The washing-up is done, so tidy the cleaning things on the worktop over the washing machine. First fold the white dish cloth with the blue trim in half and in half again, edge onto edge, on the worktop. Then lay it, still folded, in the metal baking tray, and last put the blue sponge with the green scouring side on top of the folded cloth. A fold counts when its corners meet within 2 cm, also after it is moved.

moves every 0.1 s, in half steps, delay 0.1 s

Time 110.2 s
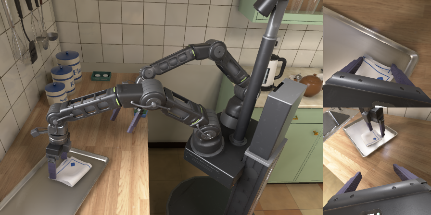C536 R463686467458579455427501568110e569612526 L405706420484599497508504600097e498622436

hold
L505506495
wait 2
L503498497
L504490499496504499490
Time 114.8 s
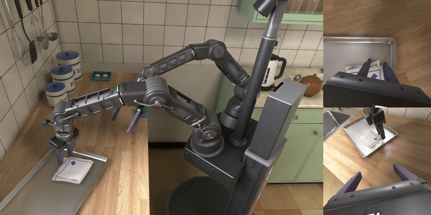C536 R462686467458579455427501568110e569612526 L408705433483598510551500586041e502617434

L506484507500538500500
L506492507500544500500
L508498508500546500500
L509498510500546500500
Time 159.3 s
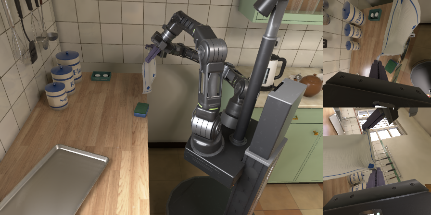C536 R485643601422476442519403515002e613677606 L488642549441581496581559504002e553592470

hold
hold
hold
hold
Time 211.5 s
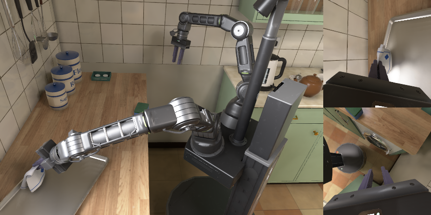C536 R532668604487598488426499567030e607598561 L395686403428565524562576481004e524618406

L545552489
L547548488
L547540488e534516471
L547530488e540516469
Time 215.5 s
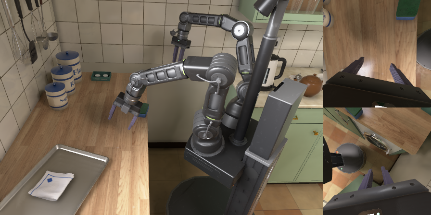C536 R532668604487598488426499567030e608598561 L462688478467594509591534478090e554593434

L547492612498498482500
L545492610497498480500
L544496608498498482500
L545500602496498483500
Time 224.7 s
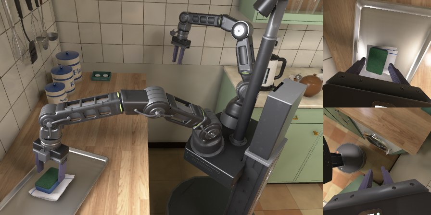C536 R532668604487598488426499567030e608598561 L407692401482598494594515469080e501623426

L552438520
L572438525
L584440528
L584446530
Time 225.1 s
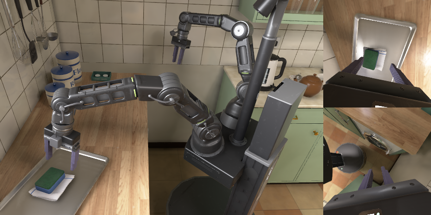C536 R532668604487598488426499567030e608598561 L419679406481598493594516469096e512610429

L578452530
L561462522
L541474514
L520488507
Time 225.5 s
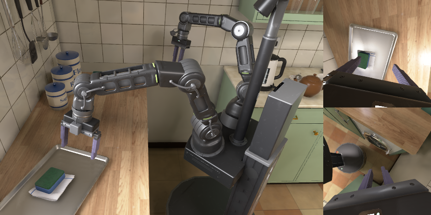C536 R532668604487598488426499567030e608598561 L434670411481598493594516469110e528599433

hold
hold
hold
hold
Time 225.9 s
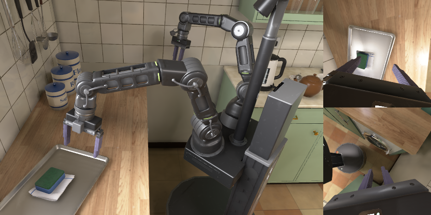C536 R532668604487598488426499567030e607598561 L435670412482598494594515469110e530598434

hold
hold
hold
hold
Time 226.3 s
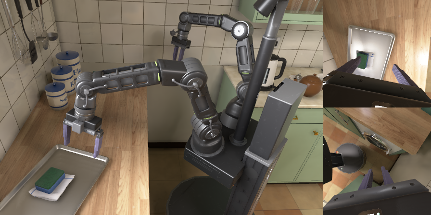C536 R532668604487598488426499567030e608598561 L435670412482598494594515469110e530598434

hold
hold
hold
hold
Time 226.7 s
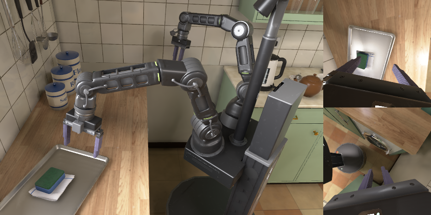C536 R532668604487598488426499567030e607598561 L435670412482598494594515469110e530598434

done
